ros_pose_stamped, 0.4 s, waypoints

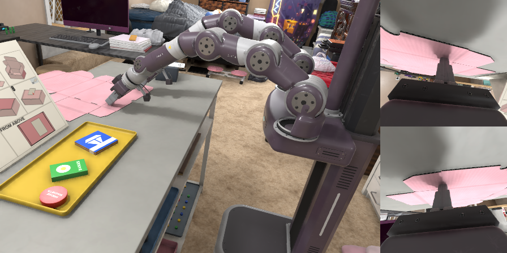R 712 -121 821, 59 1 -81, -1 100 0, 0. L 743 79 821, 67 -2 -75, 2 100 0, 0. Base. Camera 200 980 1283, 20 -86 -47, -96 -27 10
right_pose: {position: {x: 0.7116, y: -0.1207, z: 0.8209}, orientation: {x: -0.005, y: 0.950, z: 0.003, w: 0.311}}
right_gripper: {position: 0.0000}
left_pose: {position: {x: 0.7431, y: 0.0787, z: 0.8213}, orientation: {x: 0.010, y: 0.934, z: -0.005, w: 0.356}}
left_gripper: {position: 0.0000}
base: {forward: 0.0000, left: 0.0000, turn_left: 0.000}

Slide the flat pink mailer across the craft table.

right_pose: {position: {x: 0.6893, y: -0.0947, z: 0.8179}, orientation: {x: 0.069, y: 0.957, z: -0.021, w: 0.281}}
left_pose: {position: {x: 0.7512, y: 0.0984, z: 0.8201}, orientation: {x: 0.080, y: 0.931, z: -0.032, w: 0.354}}
base: {forward: 0.0001, left: 0.0001, turn_left: 0.000}
